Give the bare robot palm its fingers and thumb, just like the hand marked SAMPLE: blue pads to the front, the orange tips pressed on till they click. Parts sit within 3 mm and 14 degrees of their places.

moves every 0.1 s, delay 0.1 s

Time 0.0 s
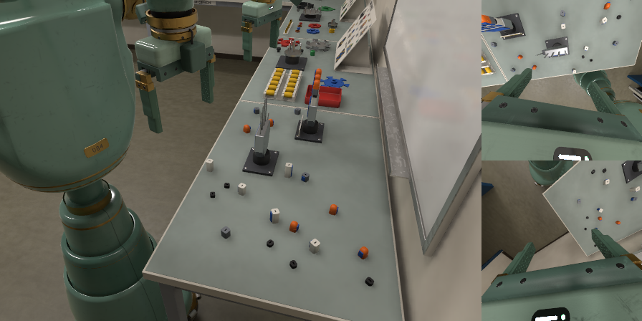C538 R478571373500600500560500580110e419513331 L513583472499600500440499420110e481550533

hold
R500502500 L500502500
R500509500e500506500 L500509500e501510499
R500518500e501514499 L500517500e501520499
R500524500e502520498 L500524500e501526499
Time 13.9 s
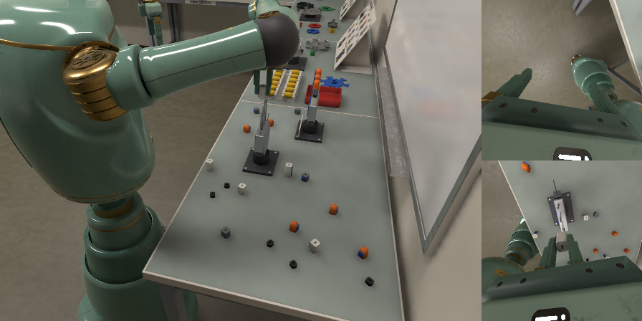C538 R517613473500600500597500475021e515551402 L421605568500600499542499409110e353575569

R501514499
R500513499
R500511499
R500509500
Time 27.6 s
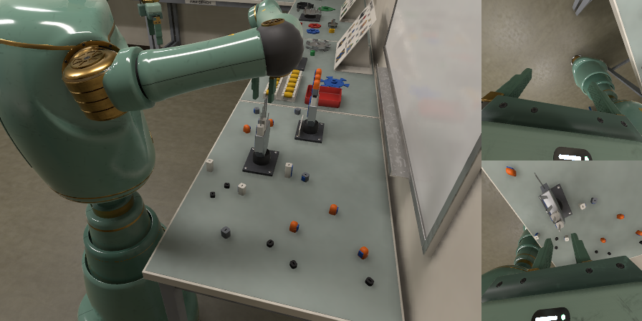C538 R518612466500600500584500446036e516551394 L421605568500600499542499409110e353575569

R511498496500519500500
R511503496500519500500
R510506496500520500500
R509508496500520500500
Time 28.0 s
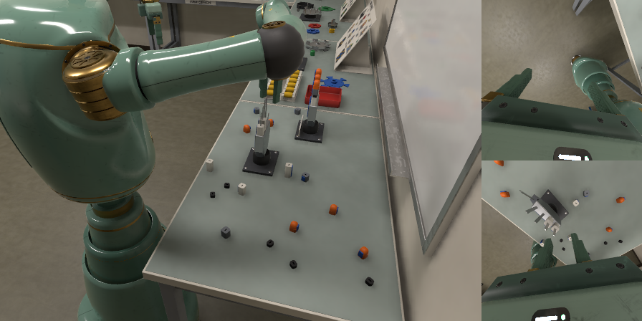C538 R523613464500600500565500424036e517553393 L421605568500600499542499409110e353575569

R508508497500519500500
R508509497500519500500
R508510497500519500500
R507510497500520500500
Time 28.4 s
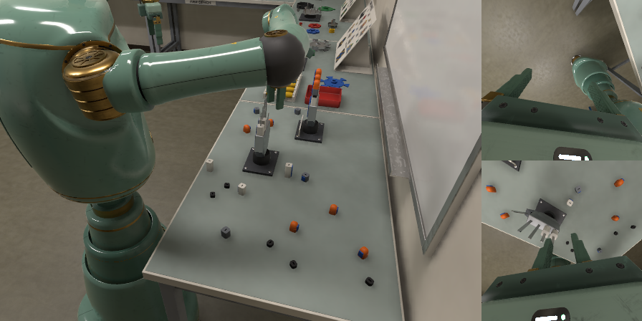C538 R526617463499600500541500409036e517556392 L421605568500600499542499409110e353575569

R506510497500520500500
R507510497500519499500
R507510498500519499500
R506510498500519500500
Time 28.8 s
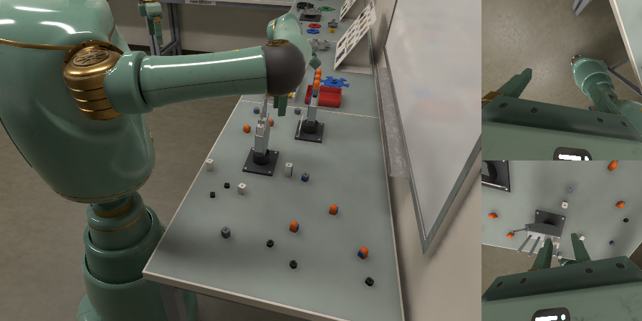C538 R529621462500600499512500401036e518560392 L421605568500600499542499409110e353575569

R506510498501519500500
R506511497501520500500
R506511497500520500500
R505511498500519500500
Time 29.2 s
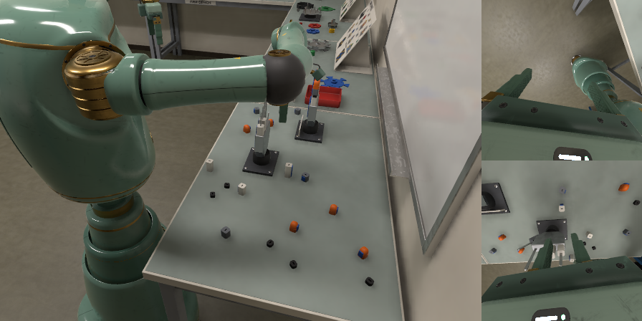C538 R532626461499600500483500401036e518564391 L421605568500600499542499409110e353575569

R504511498500519500500
R504511498500520500500
R505511498500520499500
R504512499500519500500
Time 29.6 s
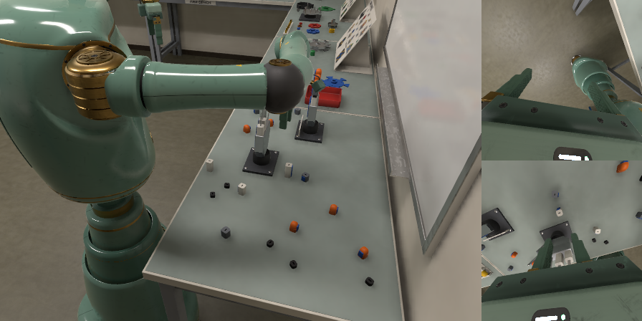C538 R534631460500600500455500411036e518568391 L421605568500600499542499409110e353575569

R503512499500519500500
R503512499500519500500
R503512498500519500500
R503512498500520500500
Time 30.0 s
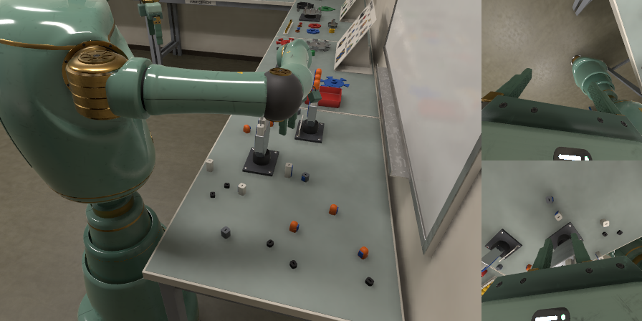C538 R536637460499600500432499427036e518572391 L421605568500600499542499409110e353575569

R502512499500520499500
R502512499500519499500
R502512499501519500500
R501512499501520500500
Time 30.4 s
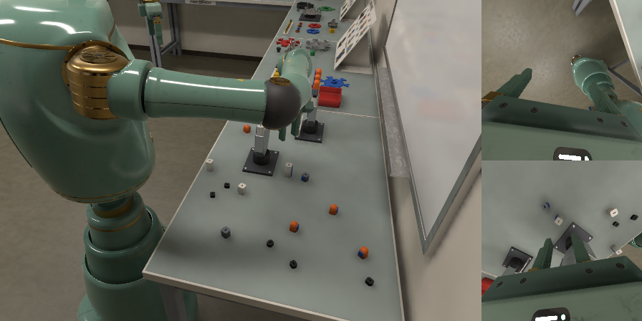C538 R537642459500600500413500450036e517577391 L421605568500600499542499409110e353575569

R501512499500520500500
R501513499500519500500
R501512500500519500500
R501512500500519500500
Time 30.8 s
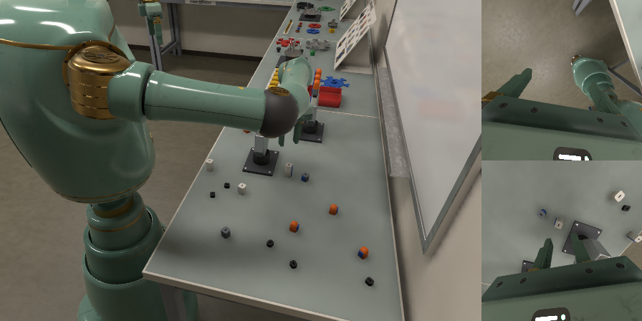C538 R537648459500600500403500477036e517582391 L421605568500600499542499409110e353575569

R501512500500519500500
R501513499500520500500
R500513500501520500500
R500515500501519500500
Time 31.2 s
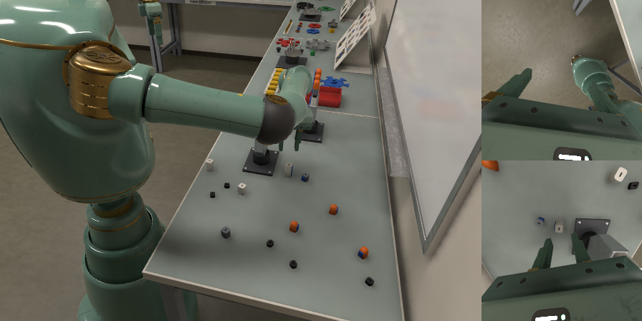C538 R538653459500600500400500507036e515586392 L421605568500600499542499409110e353575569

R500519499500515500500
R500520500500512500500
R500513500
R500504500500502500500
